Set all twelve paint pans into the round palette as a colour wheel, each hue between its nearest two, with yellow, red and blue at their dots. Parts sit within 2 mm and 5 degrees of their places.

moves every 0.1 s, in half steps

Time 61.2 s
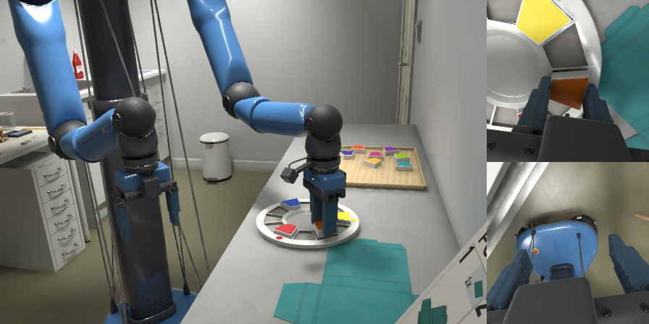C518 R449601443500600500417500444094e394565496 L538613459500600501534500406040e496553527

hold
L500502500
hold
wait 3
L498500500
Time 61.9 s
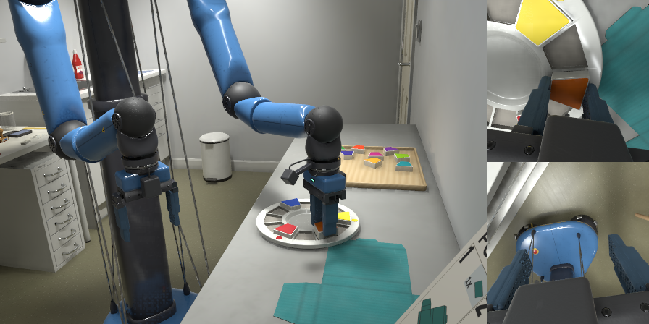C518 R449601443500600500417500444094e394565496 L538613459500600501534500406040e496553527

hold
L500502500
L500504500
L502504500
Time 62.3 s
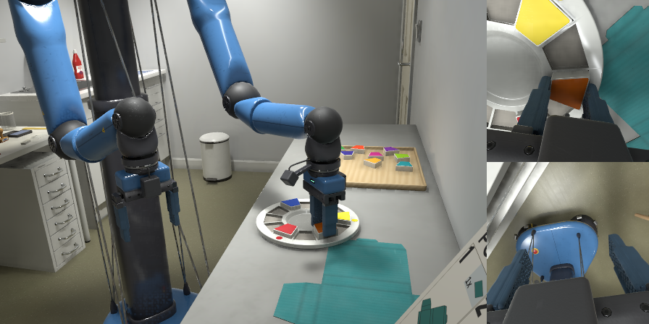C518 R449601443500600500417500444094e394565496 L538614459500600501534500406040e496553527

L502504500
L500504500
L500504500
L500506502
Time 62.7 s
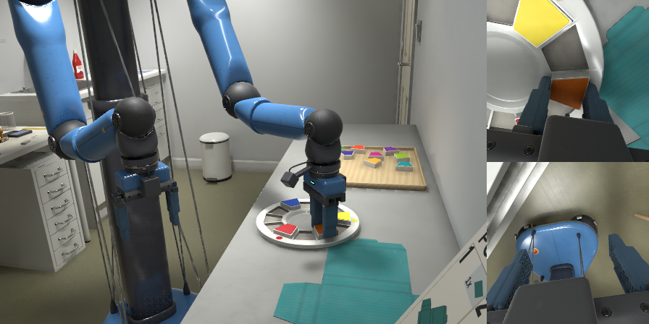C518 R449601443500600500417500444094e394565496 L538615459500600501534500406040e497553527

hold
hold
hold
L500500502500502500515
L500500502500502500509
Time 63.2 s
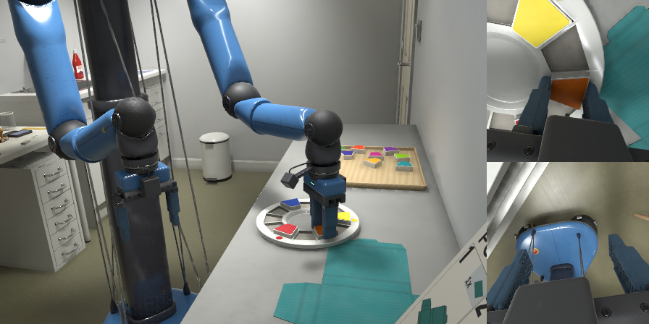C518 R449601443500600500417500444094e394565496 L538615459500600500533500406040e496553527

hold
hold
hold
L500500500
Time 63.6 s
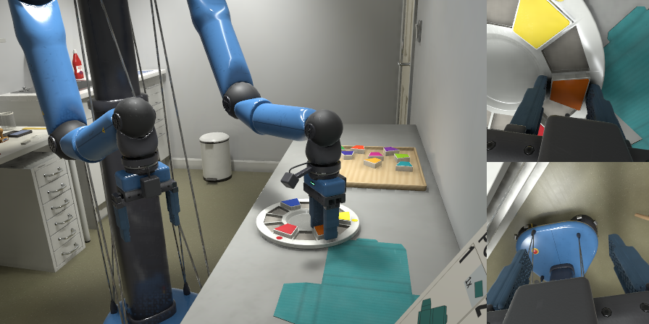C518 R449601443500600500417500444094e394565496 L538616459500600500533500406049e496553528

hold
hold
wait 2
L500496500
L500490500
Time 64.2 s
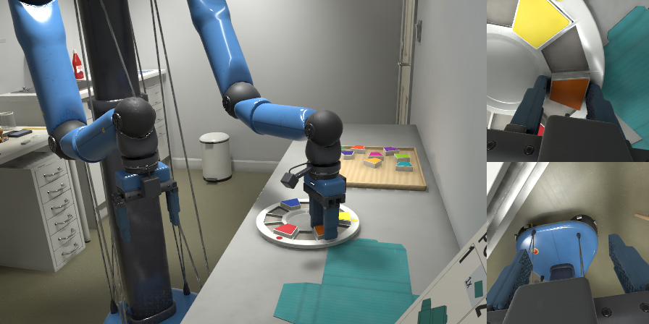C518 R449601443500600500417500444094e394565496 L538615459500600500533500406049e496553527

L500478500
L498468500
L500464500
L501466504500498500497
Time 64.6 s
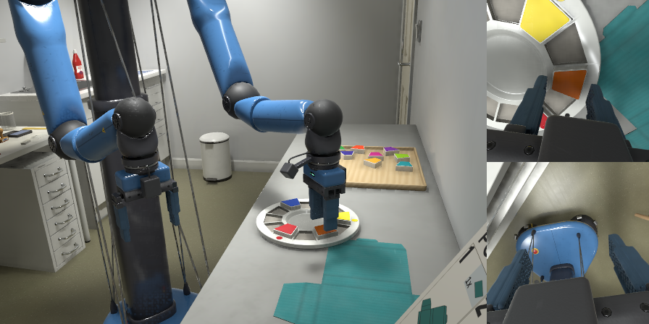C518 R449601443500600500417500444094e394565496 L538609459500600500533500406049e496553528

L501474508500496500500
L502486512500494500507
L504496516500492500500
L505500523500488500500
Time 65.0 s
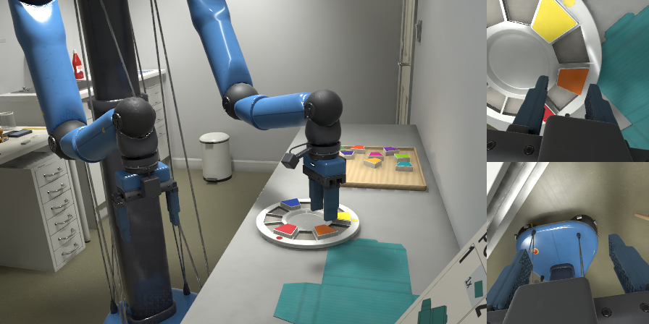C518 R449601443500600500417500444094e394565496 L539606461500600500537500407046e496554529

L507500531500484500500
L508500539500480500500
L511500547500476500500
L512498555502472500500
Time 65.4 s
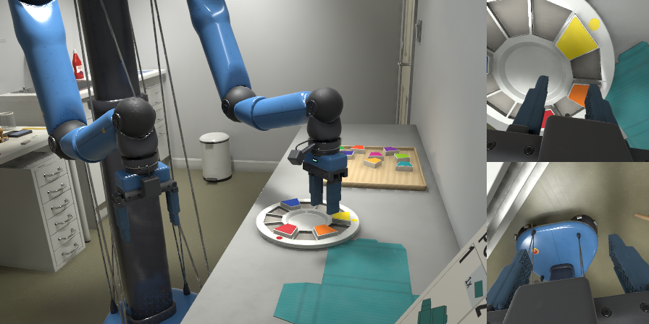C518 R449601443500600500417500444094e394565496 L541606470500600500551500414046e495557535

L513498565502468500500
L514500569500466500500
L516502570500464500500
L516504570500462500500
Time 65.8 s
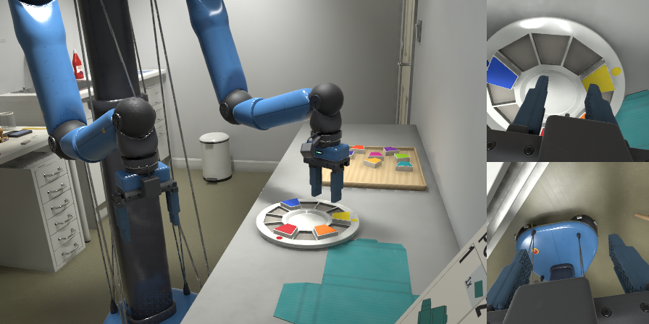C518 R449601443500600500417500444094e394565496 L544606484500600500571500430046e492561544

L516504570500464500500
L516504572502464500500
L516502572502464500500
L516502570500464500500
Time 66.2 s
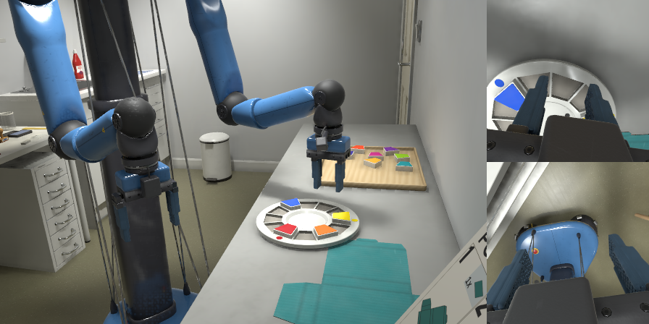C518 R449601443500600500417500444094e394565496 L548607500500600500588500452046e489563552

L516502570500464500500
L516500572500464500500
L516498572502462500500
L516498570502462500500
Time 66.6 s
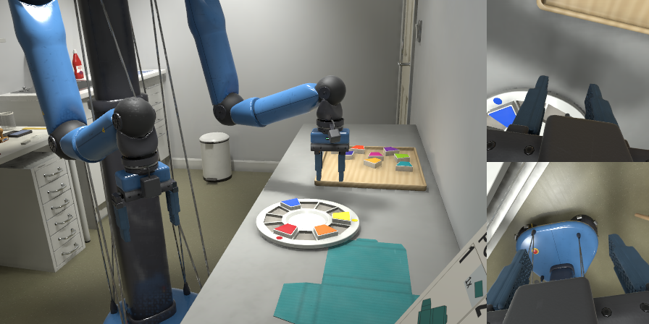C518 R449601443500600500417500444094e394565496 L552607516500600500598500478046e486565558

L516498572500464500500
L517498574500464500500
L516500572502464502500
L516498570502464500500
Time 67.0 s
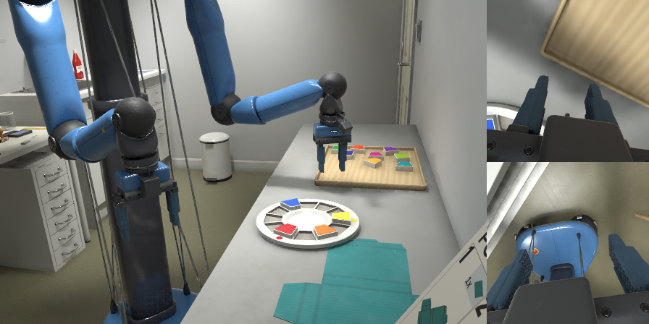C518 R449601443500600500417500444094e394565496 L556606532499600500600501506046e484565562

L518498572502464500500
L519500574500464500500
L519502574500464500500
L519502574502464500500
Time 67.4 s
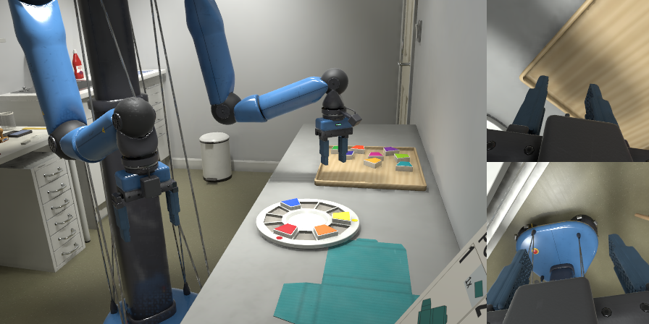C518 R449601443500600500417500444094e394565496 L561606548499600499594501534046e484565564

L516502572502464500500
L516500570502464500500
L516498570502464500500
L516498568500464500500
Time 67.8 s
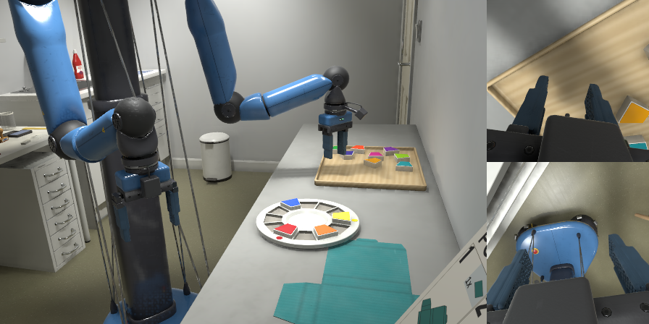C518 R449601443500600500417500444094e394565496 L565607563499600500581501558046e487565567

L514500569500464500500
L516500570502462500500
L518498572502464500500
L518498572502464500500
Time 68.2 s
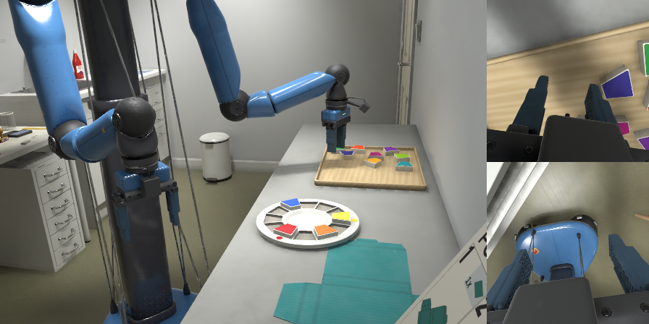C518 R449601443500600500417500444094e394565496 L569607579499600500562501579046e491564569

L516500570500464500500
L516498568500466500500
L515498564502468500500
L513498559502470500500
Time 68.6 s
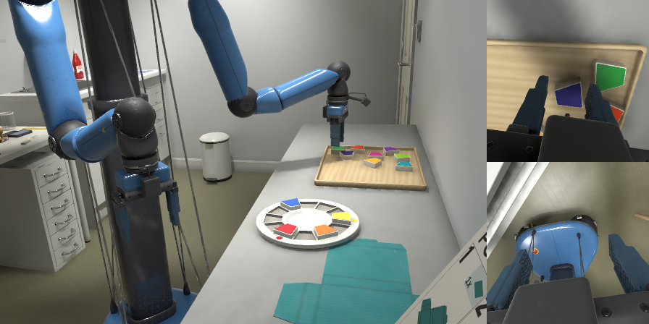C518 R449601443500600500417500444094e394565496 L573607594499600499539501592046e497562574

L511498549502474500500
L510500541500476500500
L507502533500482500500
L504504526500486500500
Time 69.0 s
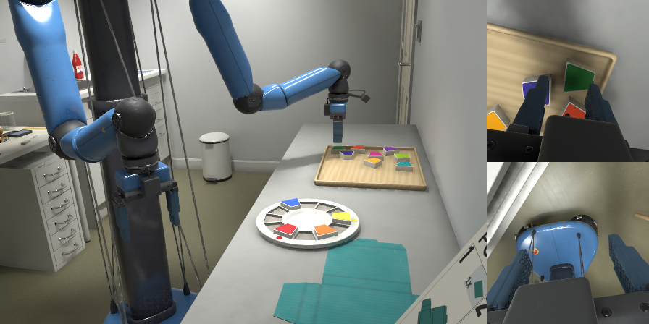C518 R449601443500600500417500444094e394565496 L575607603499600499522501598046e501561577

L503510520502490500500
L504516512502494500500
L501518506
L501516504
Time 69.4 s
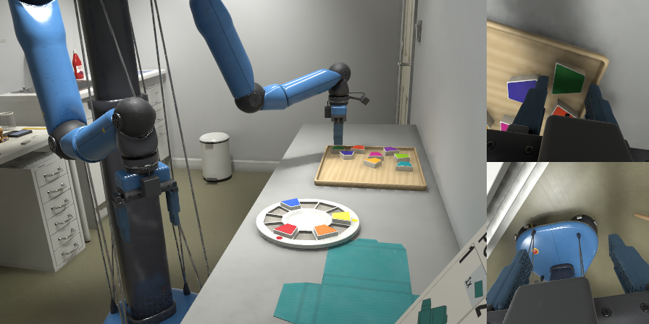C518 R449601443500600500417500444094e394565496 L576609606499600500517500599046e502561578

L498512502
L500506500
hold
L500500500
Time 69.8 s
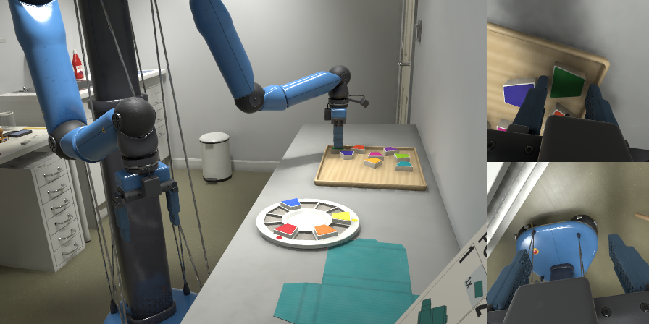C518 R449601443500600500417500444094e394565496 L576612607499600500517500599046e501561578

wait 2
L500500500
L500502498
L502506498
L502510498
L500510500
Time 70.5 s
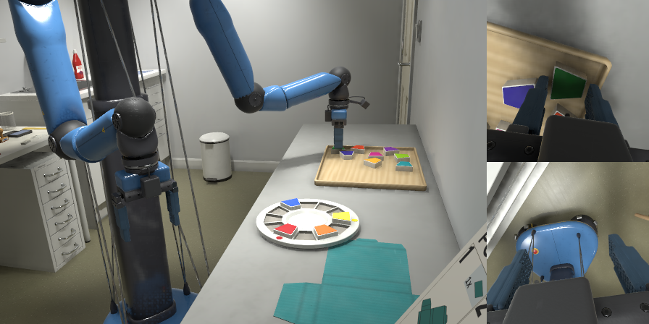C518 R449601443500600500417500444094e394565496 L576613606499600500517500599046e501561578

L500508500
L500508500
L500508500
L500508500
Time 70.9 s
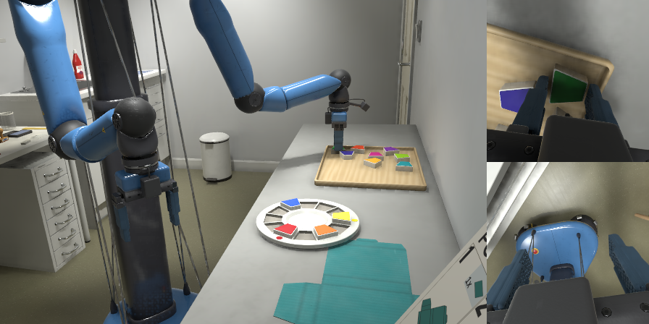C518 R449601443500600500417500444094e394565496 L576615606499600500517500599046e501561578

L500506500
L500504500
hold
hold
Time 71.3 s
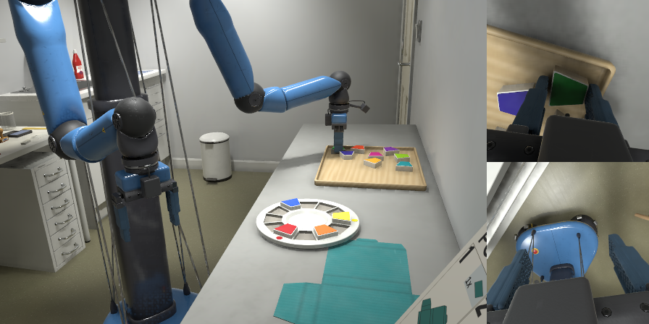C518 R449601443500600500417500444094e394565496 L576616606499600500517500599046e501561578

hold
L500500500500500498489
hold
hold
hold
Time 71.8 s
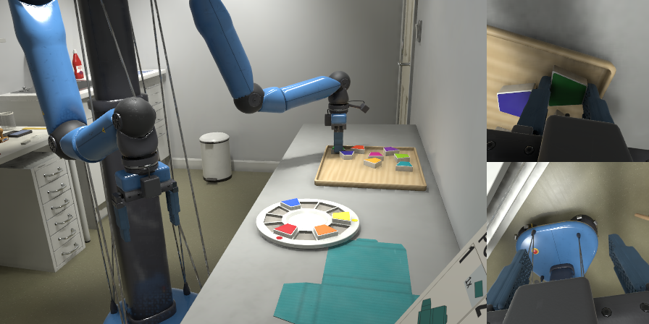C518 R449601443500600500417500444094e394565496 L576616606500600500517500599040e501561578

hold
L500498500500500500494
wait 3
L500496500
L500492500
L500484500
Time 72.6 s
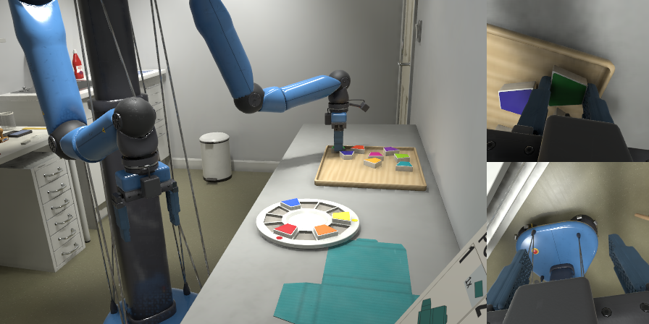C518 R449601443500600500417500444094e394565496 L576615606500600500517500599040e501561578

L498474498
L498464500
L500460500
L500462500
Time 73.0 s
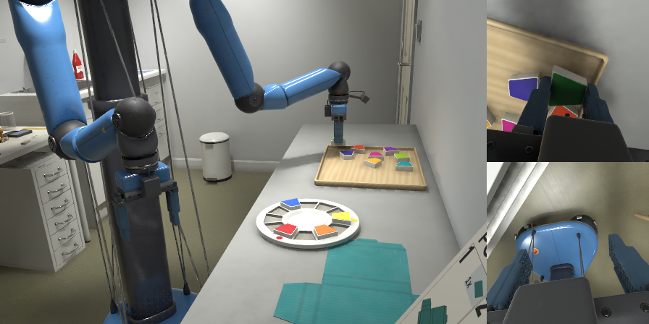C518 R449601443500600500417500444094e394565496 L576607606500600500517500599040e501561578

L499470496500502502500
L499480494500506502500
L499490492500508500500
L496496488498510500500
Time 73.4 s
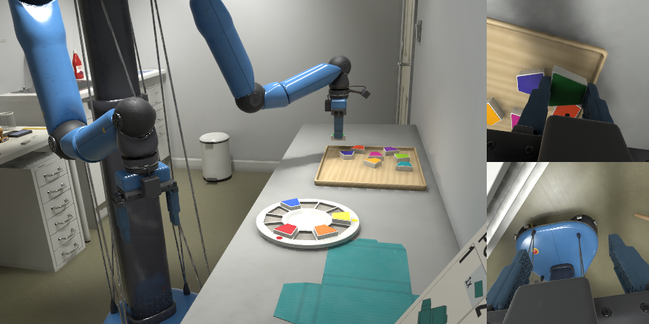C518 R449601443500600500417500444094e394565496 L576604605500600500520500598040e502560578

L496500486498512500500
L495500482500516500500
L493500479500520500500
L492500475500524500500
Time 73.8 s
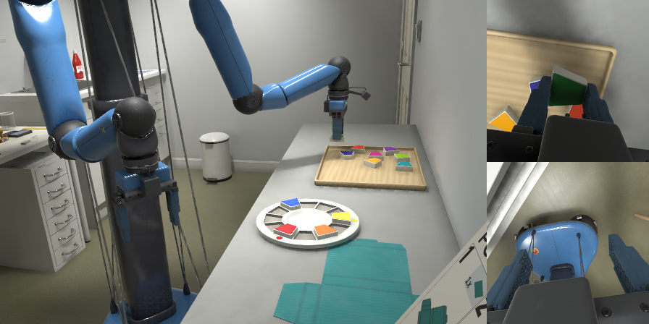C518 R449601443500600500417500444094e394565496 L574604601499600500534501594040e500561577

L492500471500526500500
L491498469500528500500
L491498467500532500500
L493500463500534500500
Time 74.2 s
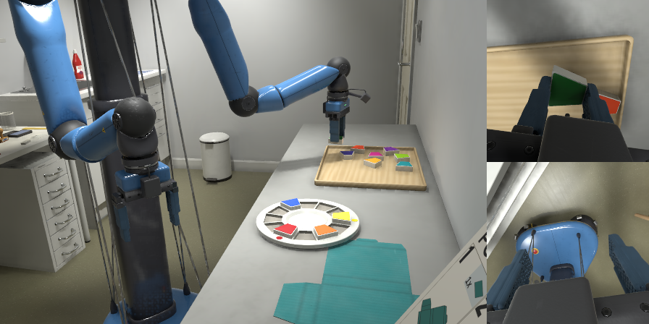C518 R449601443500600500417500444094e394565496 L573604593499600500555500583040e497562574

L492502461498536500500
L492500461498536500500
L492498461500536500500
L490500461500538500500
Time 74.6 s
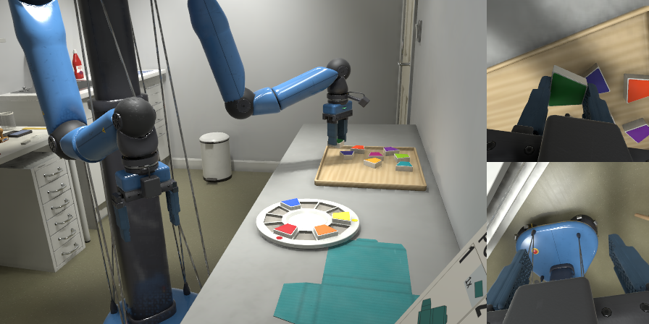C518 R449601443500600500417500444094e394565496 L571604585499600500576500565040e494563571

L488500461500538500500
L486498460500536500500
L486498460498536500500
L488498459498538500500
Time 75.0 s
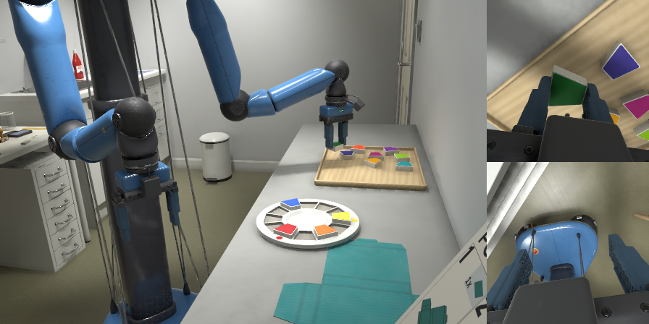C518 R449601443500600500417500444094e394565496 L568604577499600500590500544040e491564569

L490498459500538500500
L490498459500538500500
L490500459500536500500
L490498459498536500500
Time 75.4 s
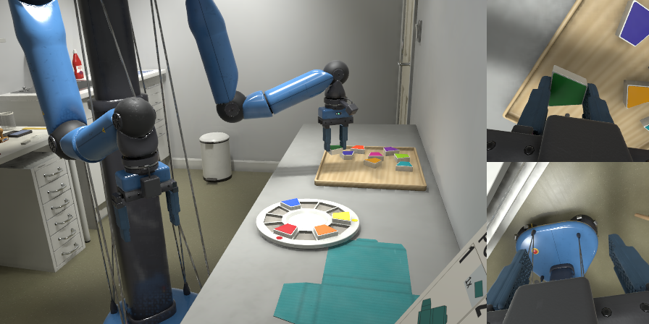C518 R449601443500600500417500444094e394565496 L565603567500600501599500513040e488565567

L490498459498538500500
L490500461500538500500
L488502461500538500500
L488500459500536500500
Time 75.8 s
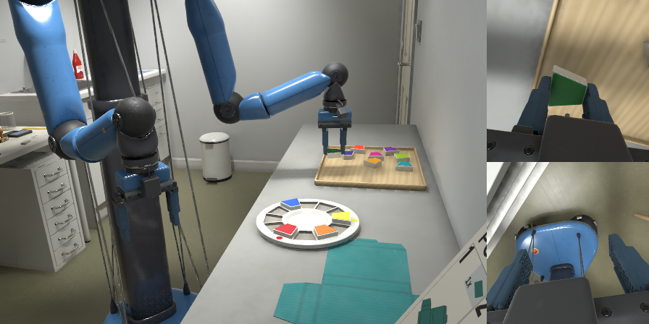C518 R449601443500600500417500444094e394565496 L563604558500600501599501484040e486565566

L490500459500536500500
L490500461498538500500
L488500461498538500500
L488498461500536500500
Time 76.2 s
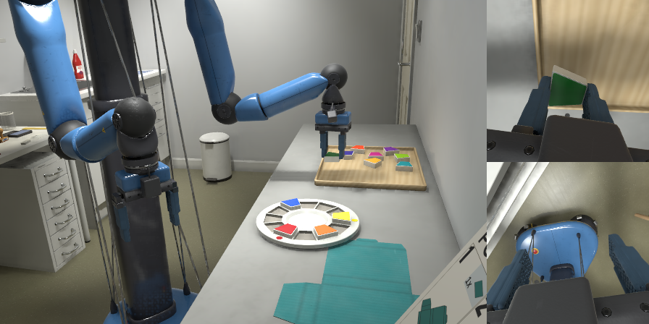C518 R449601443500600500417500444094e394565496 L560604549500600500590500457040e485565565

L490498459500536500500
L490500459498538500500
L488500459498538500500
L488500459500538500500
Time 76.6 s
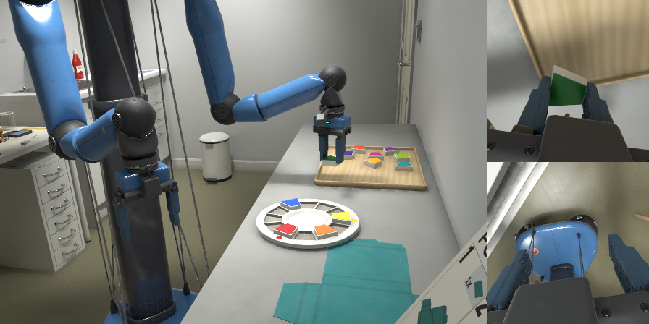C518 R449601443500600500417500444094e394565496 L558604540500600500574500433040e484565564

L490500459500538500500
L492500459500536500500
L490500461500536500500
L490498459498538500500
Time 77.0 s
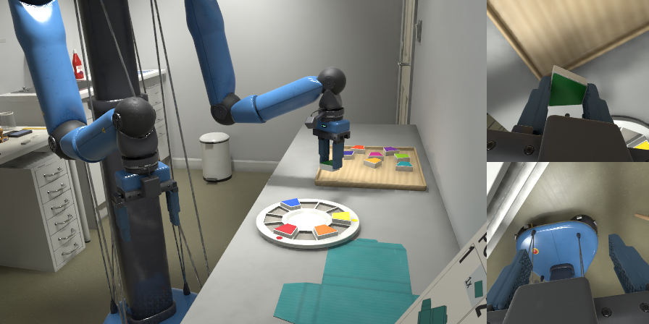C518 R449601443500600500417500444094e394565496 L555604531500600501552501415040e484565562

L490498459498538500500
L488498459500536500500
L488498459500536500500
L490498461500538500500
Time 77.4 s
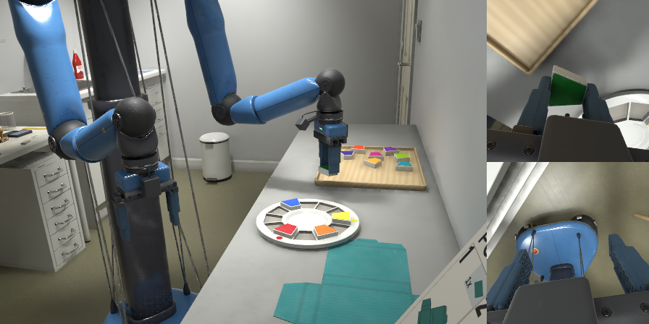C518 R449601443500600500417500444094e394565496 L553604523500600501529500404040e485565560

L490498461500538500500
L490500459498538500500
L490500459498538500500
L490500459500536500500
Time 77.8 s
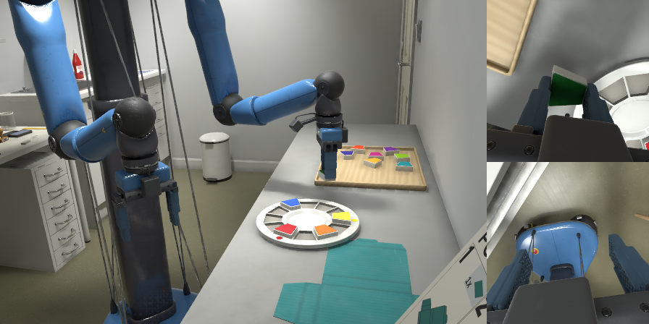C518 R449601443500600500417500444094e394565496 L550604513500600500497500400040e486565558

L490500459500536500500
L490500461500536500500
L491498463500536500500
L489498463498536500500
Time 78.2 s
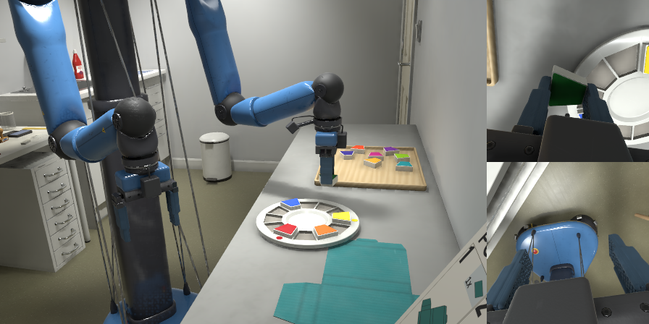C518 R449601443500600500417500444094e394565496 L548604505501600500469500405040e488564554

L489498465498534500500
L489498467500530500500
L491498469500526500500
L494500475500524500500
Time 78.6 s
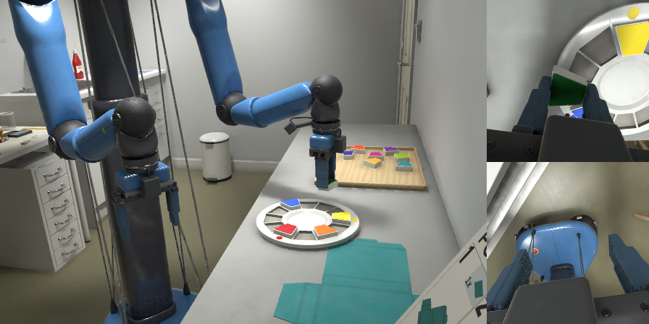C518 R449601443500600500417500444094e394565496 L546603498500600500449500414040e489563551

L495500479500522500500
L493500483500516500500
L496500484500514500500
L496500488498512500500
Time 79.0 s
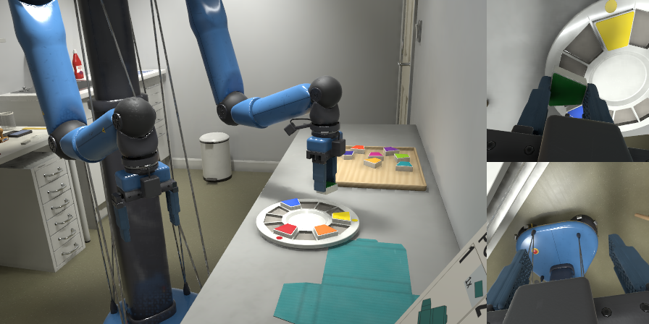C518 R449601443500600500417500444094e394565496 L545604494500600500438500421040e490563549

L497502492498508500500
L497510496500504500500
L500518498500504500500
L500526500
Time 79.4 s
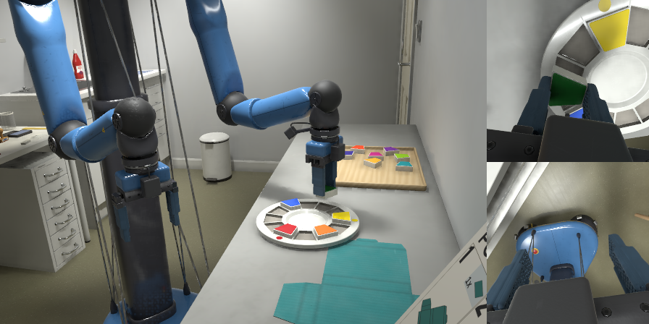C518 R449601443500600500417500444094e394565496 L544607493500600500435500424040e490563549

L500528500
L498526500
L498520500
L500514500
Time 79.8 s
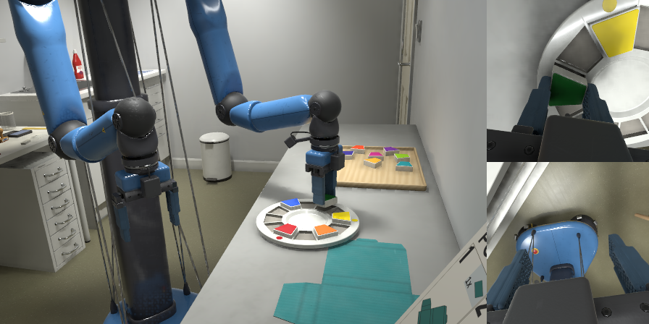C518 R449601443500600500417500444094e394565496 L544612493500600499435500424040e489563550

L500506498
hold
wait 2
L498500502
L498502502
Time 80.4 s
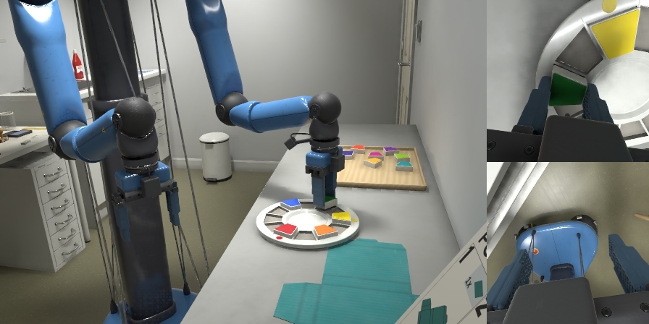C518 R449601443500600500417500444094e394565496 L544613493500600499435500424040e489563550

L498504502
L500504502
L500504502
hold
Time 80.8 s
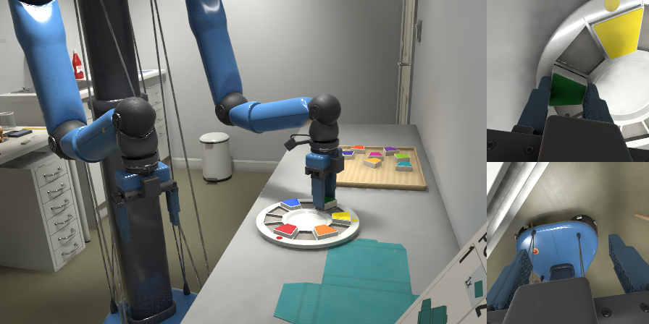C518 R449601443500600500417500444094e394565496 L544614493500600499435500424040e489563550

L498500500
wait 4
L500500500
hold
L500500500
L500502500
